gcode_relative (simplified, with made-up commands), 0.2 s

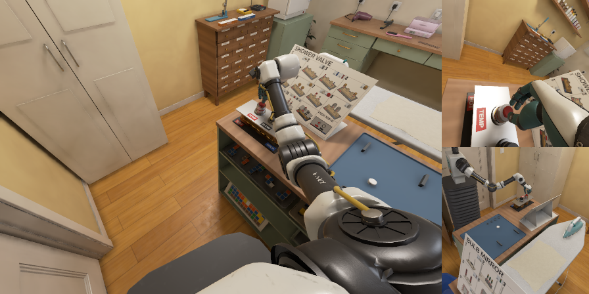R 601 -496 158, 0 0 -100, 94 -35 0, 11, tips 15 34 125, 24 61 125, 6 60 125, -10 40 66, -22 39 60. Base. Head -25 50. Camera 67 -38 642, 57 -27 -77, -42 -91 0

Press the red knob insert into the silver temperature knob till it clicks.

G91 G1 X0.0 Y0.0 Z0.0 A0.0 B0.0 C0.0 S4.9
M100 (thumb) 0.1 1.4 0.0
M100 (index) 0.0 -2.4 0.0
M100 (middle) 0.0 -1.0 0.0
